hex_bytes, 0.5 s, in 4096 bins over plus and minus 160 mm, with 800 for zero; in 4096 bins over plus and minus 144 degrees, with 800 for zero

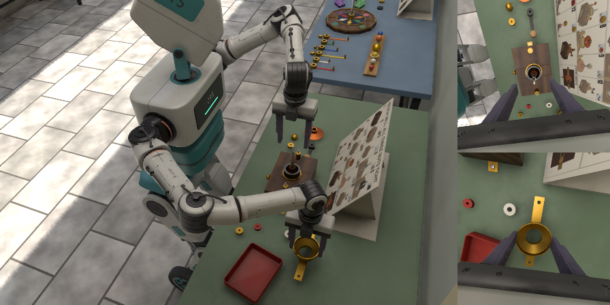R 151 1032 599, 0 100 0, 92 0 -39, 77. L 139 849 884, 0 100 0, 92 0 -39, 76. Base. Camera 1093, -6 71 71, 100 8 0

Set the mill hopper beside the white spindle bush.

7FD8089428008008007B780A804B1E80080080067F800800800
